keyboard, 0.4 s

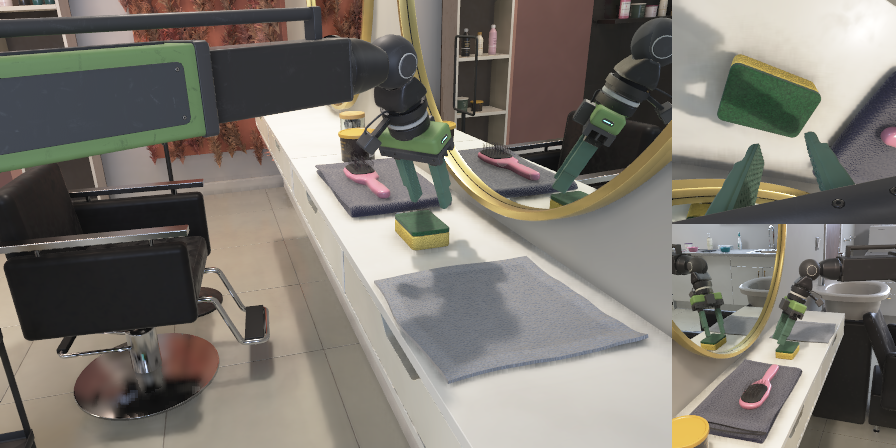R 145 293 878, 28 89 35, -76 -2 65, 47. Camera 358, -2 36 93, 100 5 0

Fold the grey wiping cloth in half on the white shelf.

> d25 f2 s44 k2 e16
